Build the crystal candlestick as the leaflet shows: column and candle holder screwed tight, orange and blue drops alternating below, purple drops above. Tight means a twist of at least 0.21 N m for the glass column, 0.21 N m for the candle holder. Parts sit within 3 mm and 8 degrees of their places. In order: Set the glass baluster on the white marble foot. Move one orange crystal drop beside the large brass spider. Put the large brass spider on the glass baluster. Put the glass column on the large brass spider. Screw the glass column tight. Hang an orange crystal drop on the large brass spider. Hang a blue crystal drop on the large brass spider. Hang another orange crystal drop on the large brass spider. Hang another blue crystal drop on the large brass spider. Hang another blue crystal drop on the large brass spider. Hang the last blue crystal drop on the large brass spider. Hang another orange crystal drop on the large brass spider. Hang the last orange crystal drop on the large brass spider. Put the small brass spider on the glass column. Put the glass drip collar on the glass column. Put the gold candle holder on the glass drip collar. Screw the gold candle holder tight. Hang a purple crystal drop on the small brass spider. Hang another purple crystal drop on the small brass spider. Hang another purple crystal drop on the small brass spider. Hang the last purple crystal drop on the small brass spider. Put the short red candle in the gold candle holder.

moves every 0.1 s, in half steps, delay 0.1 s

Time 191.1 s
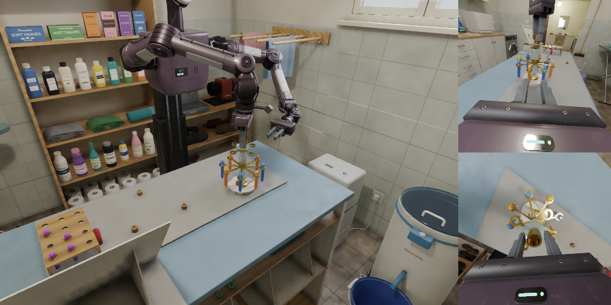C530 R515625484500600500487500401039e444534504 L549639527440516421420500560025e559574638

R496498501502386500500e507510503
R496500501502386500500e509508504
R496498501500386500500e507504505
R496496501500384498500e507502505
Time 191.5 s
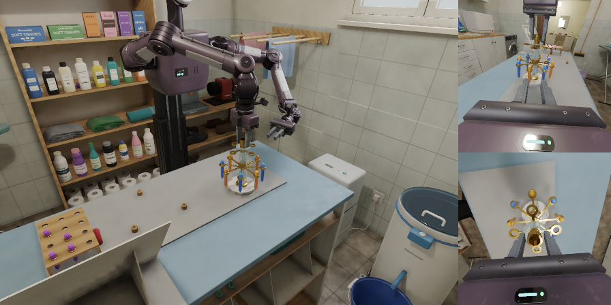C530 R515625484499600501568501427039e444533505 L549639527440516421420500560025e559574638

R497498503500384498500e507502505
R496498501500386500500e507506505
R496498501500386500500e507508503
R496498501500386500500e507508503
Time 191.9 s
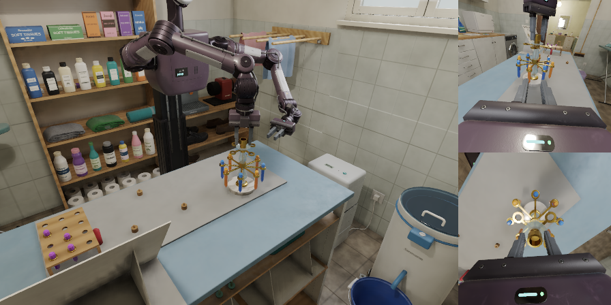C530 R515625484499600500600501507039e444533505 L549639527440516421420500560025e559574638

R496500501500386500500e505506503
R497500503502386500500e507504505
R496498501502386500500e507504505
R498498500500386498500e510502506
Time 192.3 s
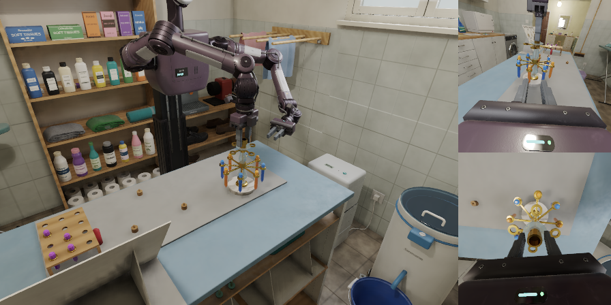C530 R515625484499600500558501582039e444533505 L549639527440516421420500560025e559574638

R496498501500384498500e507502505
R496498501500384500500e507506505
R496500499500386500500e507508503
R494500499500394500477e507506503
